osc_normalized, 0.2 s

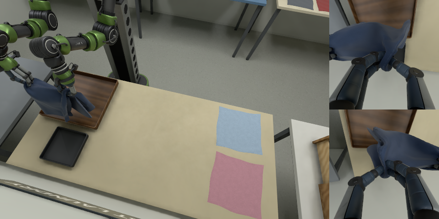R 631 -99 320, 14 35 -93, -23 92 31, 2, tips 0 -8 144, 12 10 146, -12 12 147. L 630 107 323, 15 -34 -93, 22 93 -30, 0, tips 0 13 143, 12 -2 144, -12 -1 146. Base. Camera 957 653 1016, -46 -9 -88, -25 97 3

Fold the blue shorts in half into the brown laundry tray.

[0.000, 0.002, 0.000, 0.000, 0.000, 0.000, 1.00, 0.000, 0.000, 0.000, 0.000, 0.000, 0.000, 0.000, 0.000, 0.000, 0.000, 0.002, 0.000, 0.000, 0.000, 0.000, 1.00, 0.000, 0.000, 0.000, 0.000, 0.000, 0.000, 0.000, 0.000, 0.000, 0.000, -0.123, -0.001]
